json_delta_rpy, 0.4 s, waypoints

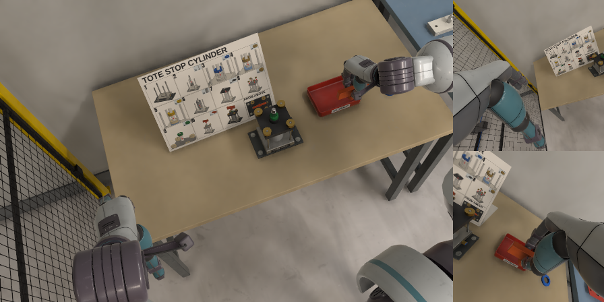R 640 -170 217, 6 -1 -100, 97 -22 6, 9, tips 21 42 153, 29 71 155, 5 72 154. L 434 551 596, 0 0 -100, -100 0 0, 119, tips 21 14 152, 30 -130 154, 6 -130 154. Base. Camera 121 445 1350, 44 -14 -89, -52 -85 -12

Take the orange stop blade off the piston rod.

{"right": {"position": {"x": -53.1, "y": -122.3, "z": -67.1}, "rotation": {"roll": 0.0, "pitch": 0.5, "yaw": 0.0}, "grip": 0.00, "thumb": {"thumb_x": 2.2, "thumb_y": 22.7, "thumb_z": -7.8}, "index": {"index_x": -0.4, "index_y": -15.4, "index_z": -5.8}, "middle": {"middle_x": 0.5, "middle_y": -7.1, "middle_z": -3.1}}, "left": {"position": {"x": -0.1, "y": 0.3, "z": -0.1}, "rotation": {"roll": 0.1, "pitch": 0.1, "yaw": 0.0}}}
